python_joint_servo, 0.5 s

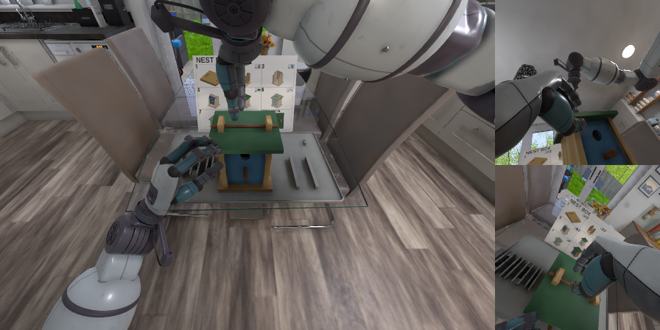R joints 131 30 -75 120 64 -101 83, 665 32 254, 0 0 -100, 100 1 0, 25, tips 22 35 153, 30 80 155, 6 81 155. L joints 25 24 -5 136 143 -24 -103, 550 76 187, 65 -76 0, 0 0 -100, 33, tips 21 -31 153, 30 -85 155, 6 -85 155. Torso joints 280. Base. Head 0 46. Camera 259 0 469, 70 0 -72, 0 -100 0
right.servo_j([2.282, 0.520, -1.310, 2.094, 1.122, -1.768, 1.455])
right.gripper.move(0.025)
right.move_thumb(0.022, 0.035, 0.153)
right.move_index(0.030, 0.080, 0.155)
right.move_middle(0.006, 0.081, 0.155)
left.servo_j([0.428, 0.416, -0.087, 2.369, 2.501, -0.414, -1.802])
left.gripper.move(0.033)
left.move_thumb(0.021, -0.031, 0.153)
left.move_index(0.030, -0.085, 0.155)
left.move_middle(0.006, -0.085, 0.155)
torso.move(0.280)
base.move(0.000, 0.000, 0.000)
head.move(0.001, 0.802)

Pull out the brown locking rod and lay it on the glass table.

right.servo_j([2.237, 0.524, -1.336, 2.121, 1.069, -1.753, 1.478])
right.move_index(0.030, 0.081, 0.155)
left.servo_j([0.428, 0.417, -0.087, 2.369, 2.502, -0.414, -1.801])
